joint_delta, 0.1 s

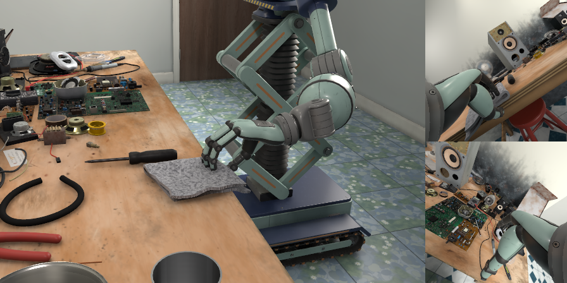R joints 97 16 -77 107 -117 102 -95, 506 30 278, 0 0 -100, 100 0 0, 96, tips 15 -12 123, 21 106 124, 4 106 125, -13 107 122. L joints 3 41 45 58 98 -56 -79, 472 712 9, 63 0 -77, -77 4 -63, 29, tips 15 -25 124, 21 -70 126, 4 -69 126, -13 -64 122. Torso joints 286. Camera 721 1451 404, -28 -87 -41, -95 30 2

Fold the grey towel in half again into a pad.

L495500503506500499505492t499496500i500506499m500506499r500505500
